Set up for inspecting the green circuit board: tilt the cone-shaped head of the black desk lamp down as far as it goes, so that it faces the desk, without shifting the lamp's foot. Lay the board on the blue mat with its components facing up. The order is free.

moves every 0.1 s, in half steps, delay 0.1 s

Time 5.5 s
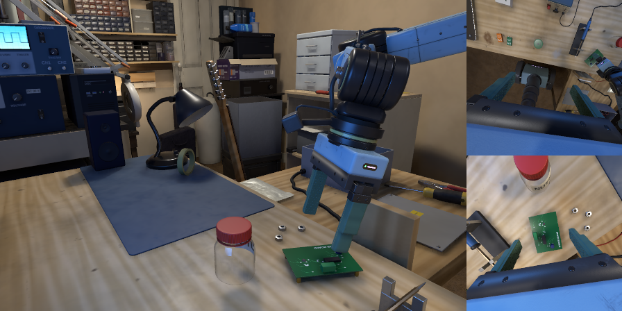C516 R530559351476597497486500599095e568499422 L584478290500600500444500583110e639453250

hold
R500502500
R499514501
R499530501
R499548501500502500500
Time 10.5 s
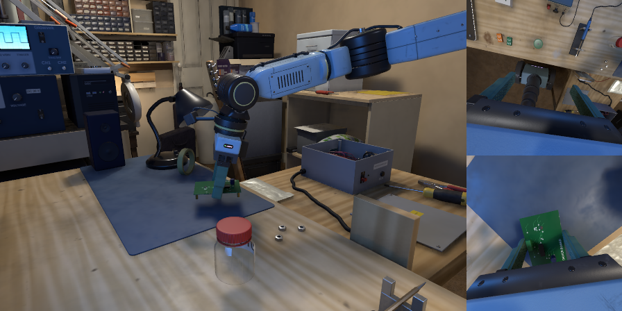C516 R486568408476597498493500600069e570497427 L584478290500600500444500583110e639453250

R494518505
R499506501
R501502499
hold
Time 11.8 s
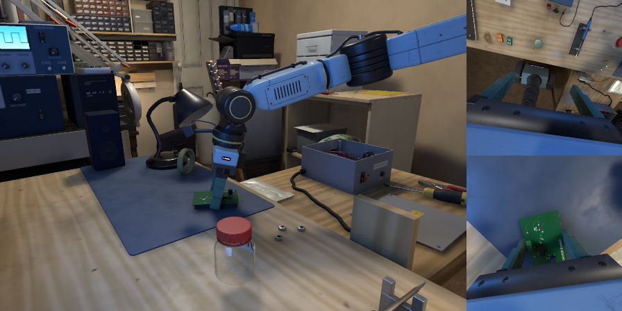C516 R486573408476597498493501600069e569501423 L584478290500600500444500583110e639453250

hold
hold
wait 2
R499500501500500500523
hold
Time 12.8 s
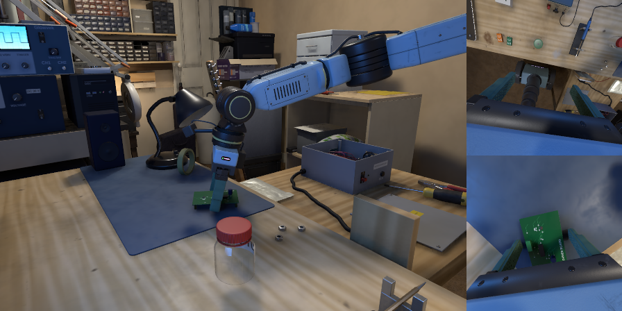C516 R485573409476597498493500600092e569501423 L584478290500600500444500583110e639453250

R500472500
R500448506
R500428511501502501488
R499420534501508504500
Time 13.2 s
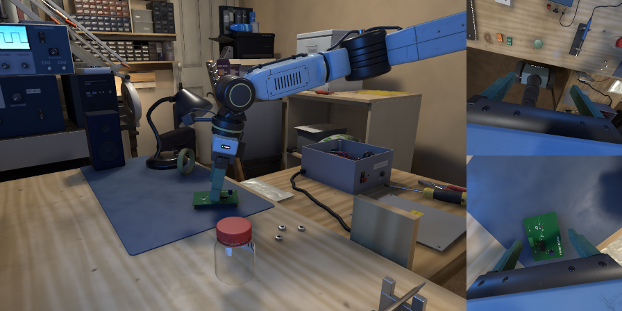C516 R485565409476597498493500600091e570498425 L584478290500600500444500583110e639453250

R500426558501514507484
R499434575501520510500
R499440583501522510488
R499442589502522511500
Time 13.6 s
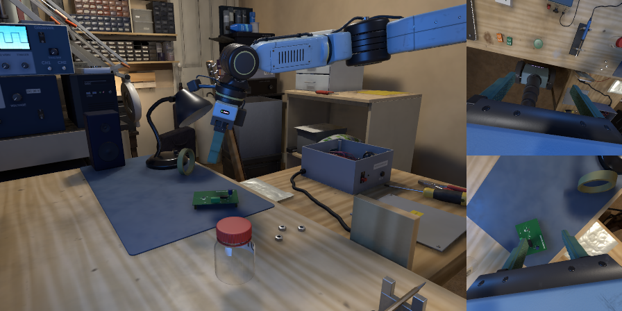C516 R485549422470595503505499600060e574491434 L584478290500600500444500583110e639453250

R500444591502522511487
R499444589502522511500
R497444588502522511487
R500444588502522511500
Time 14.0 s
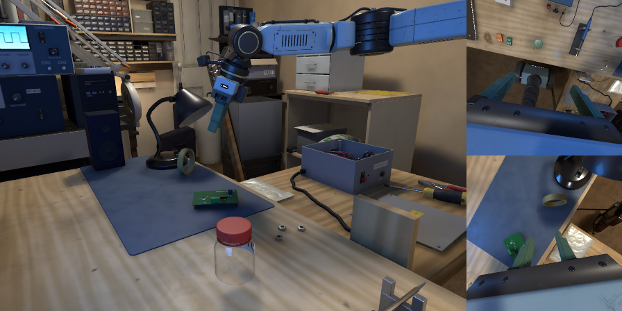C516 R485535444462592511523498597030e580485443 L584478290500600500444500583110e639453250

R500442591502522511488
R497442590504522513500
R492444587505522514491
R478450581508518520500
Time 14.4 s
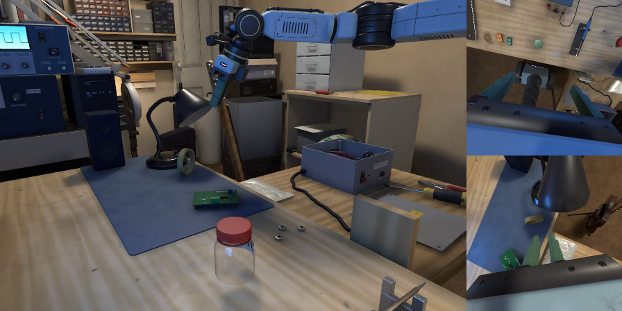C516 R485524461457588518537499593011e582482445 L584478290500600500444500583110e639453250

R461456572512512527500
R452466556513508529500
R451476538513504529500
R460484524511502523500
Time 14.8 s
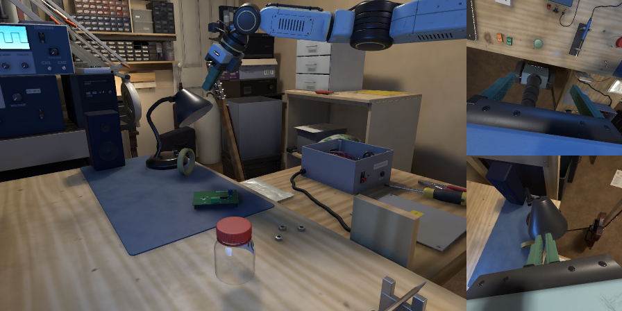C516 R477516475444577529546500589008e580482444 L584478290500600500444500583110e639453250

R474492513508500514503
R484496504505500509503
R491498503504500504496
R496500501
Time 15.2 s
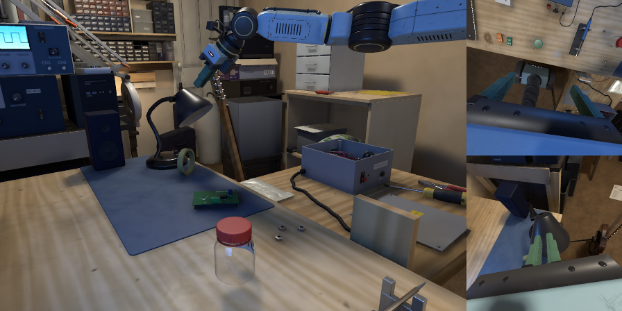C516 R472514478436570533546500589004e579483442 L584478290500600500444500583110e639453250

hold
hold
R504514502501498501500
R508528503501498504500
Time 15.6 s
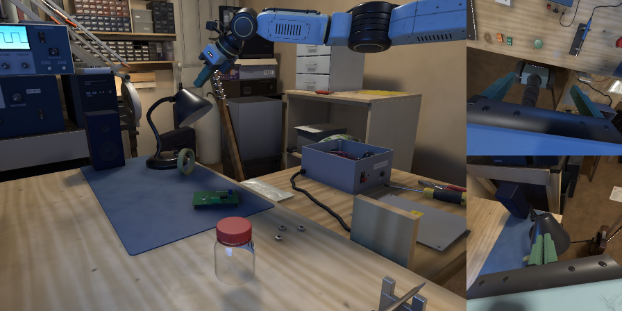C516 R471514478436569533546500589004e578483441 L584478290500600500444500583110e639453250

R510536505501498504500
R508538503501498504500
R504534502501498504500
R501528501501500504500
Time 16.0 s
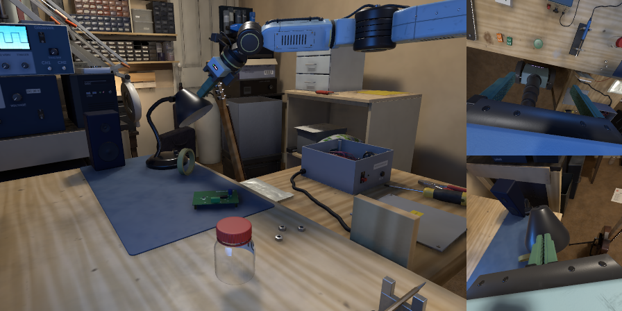C516 R473522479433567533544500590004e582483446 L584478290500600500444500583110e639453250

R499524501
R497526503501500501500
R494526503503500503500
R494524503503500503500
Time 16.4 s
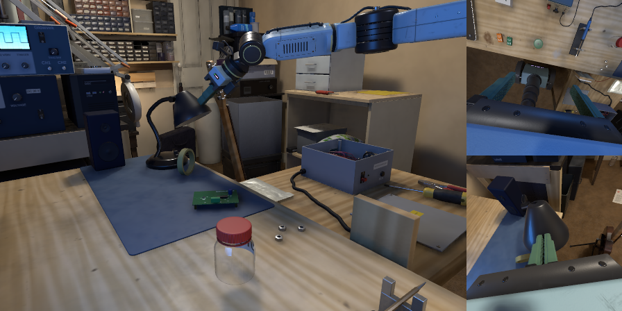C516 R473527479432565534545500590004e583484446 L584478290500600500444500583110e639453250

R493522504
R493520504501500501500
R496512501
R499506501
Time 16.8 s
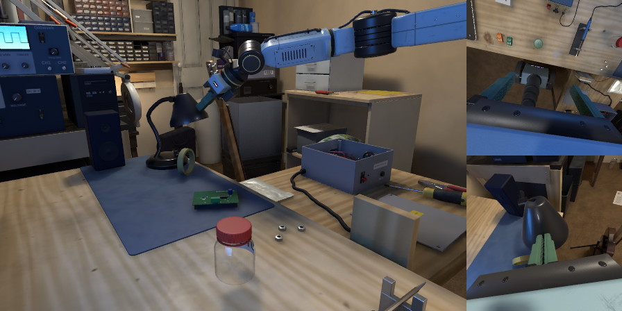C516 R472531480431563535544500590004e582487445 L584478290500600500444500583110e639453250

hold
hold
R499504501
R497506500
R496508501
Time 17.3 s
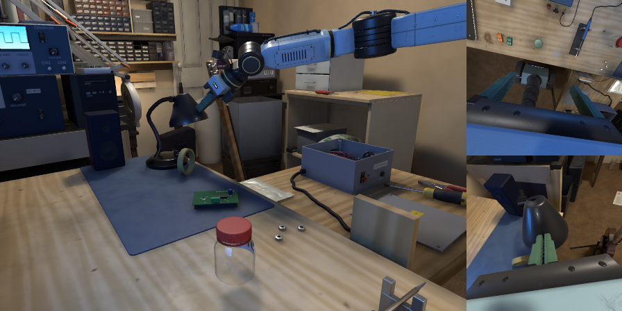C516 R471531480431563535545500590004e582487445 L584478290500600500444500583110e639453250

R496508501
R496508501
R496508501
R494510503
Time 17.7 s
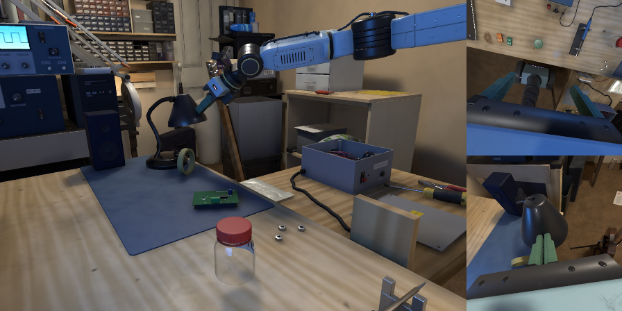C516 R471533480431563535545500590004e581488444 L584478290500600500444500583110e639453250

R494510503
R499502501
R500502500
hold
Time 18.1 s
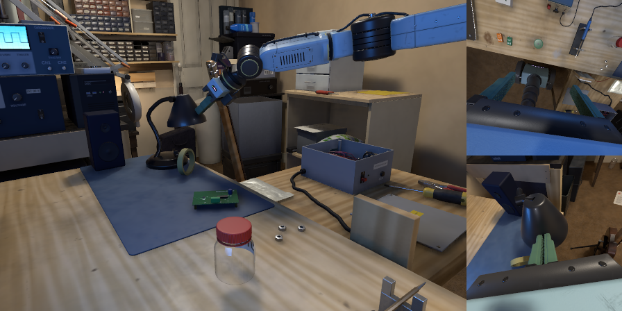C516 R471533480430563535545500590004e581488443 L584478290500600500444500583110e639453250

hold
hold
hold
R509492495
R520480489499500499521
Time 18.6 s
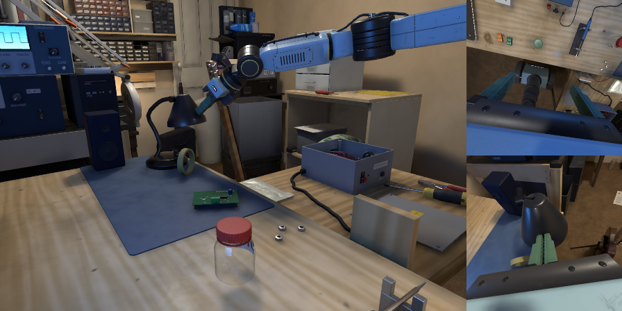C516 R471533480431563535545500590004e580488443 L584478290500600500444500583110e639453250

R539462483495500494500
R552448476492500486540
R556440475489500477540
R555440473484498471540
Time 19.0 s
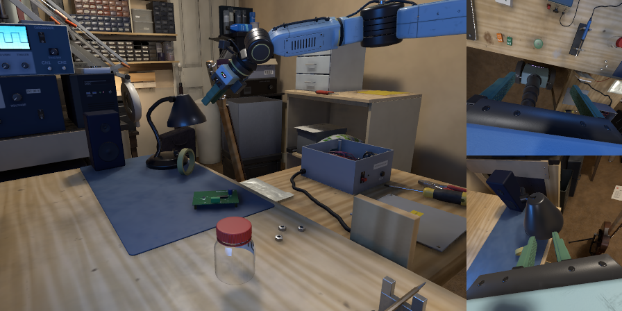C516 R480524476435569532545500589039e588480451 L584478290500600500444500583110e639453250

R552444473483498470540
R546448476485500473540
R536460480488500478535
R523474487492498486500
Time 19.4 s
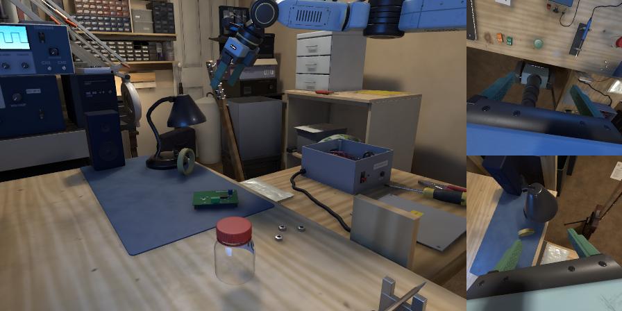C516 R491513471450583524544500590097e591476453 L584478290500600500444500583110e639453250

R510486493496498493500
R503496497499500496500
hold
hold
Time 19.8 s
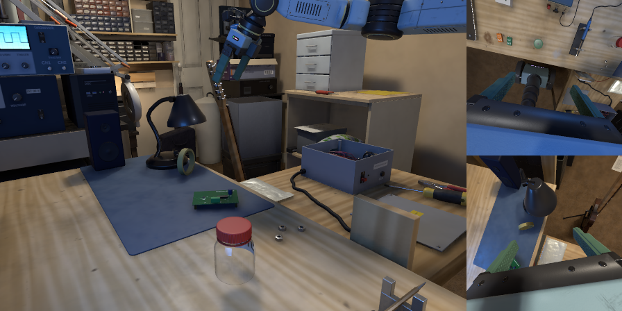C516 R493510469455587521544500590110e591476453 L584478290500600500444500583110e639453250

hold
hold
hold
hold
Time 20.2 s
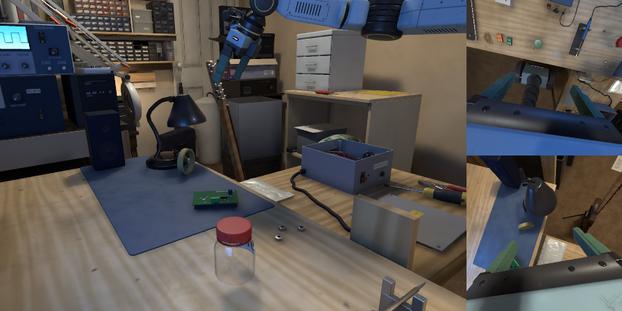C516 R493510469455587522544500590110e590476453 L584478290500600500444500583110e639453250

hold
hold
hold
hold
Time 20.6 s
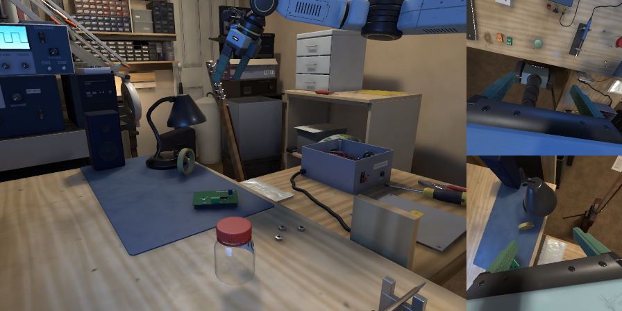C516 R493510469455587522544500590110e590476453 L584478290500600500444500583110e639453250

done
